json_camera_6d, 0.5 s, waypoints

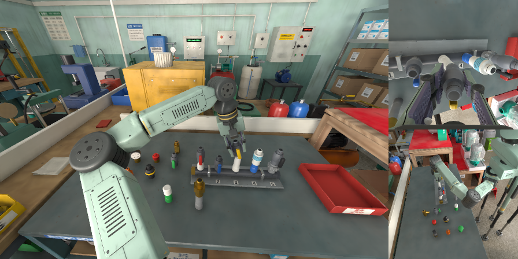R 165 73 543, 35 79 50, 94 -26 -24, 33. Base. Camera 515, 0 -84 -54
{"arm": {"position": [0.165, 0.073, 0.543], "rotation": [0.063, -0.551, 0.832, 0.935, -0.259, -0.242], "gripper": 0.033}, "base": [0.000, 0.000, 0.000]}

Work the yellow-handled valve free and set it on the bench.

{"arm": {"position": [0.158, 0.067, 0.540], "rotation": [0.059, -0.550, 0.833, 0.942, -0.246, -0.229], "gripper": 0.023}, "base": [0.000, 0.000, 0.001]}
